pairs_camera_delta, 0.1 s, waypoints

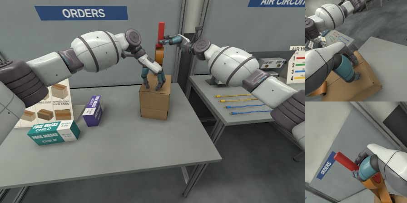R 55 -364 718, -99 -3 17, 15 -65 75, 16, tips 24 41 153, 30 78 154, 6 77 154. L 0 -86 668, -1 79 61, -97 -15 19, 34, tips 21 -31 153, 30 -84 154, 6 -86 155. Base. Head 0 38. Camera 571, 0 -79 -61

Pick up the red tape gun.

R: position x=+0 y=+0 z=-3 rotation rx=+6.3 ry=+0.2 rz=-0.6 grip=-15 thumb thumb_x=-6 thumb_y=+25 thumb_z=-10 index index_x=-1 index_y=-18 index_z=-6 middle middle_x=+0 middle_y=-8 middle_z=-4 | L: position x=+0 y=+8 z=+6 rotation rx=-0.4 ry=+0.9 rz=-0.6 grip=+1 thumb thumb_x=+0 thumb_y=+0 thumb_z=+0 index index_x=+0 index_y=-1 index_z=+0 middle middle_x=+0 middle_y=+0 middle_z=+0 | base forward=+0 left=+0 turn_left=+0.0 | head pan=+0.1 tilt=+0.0
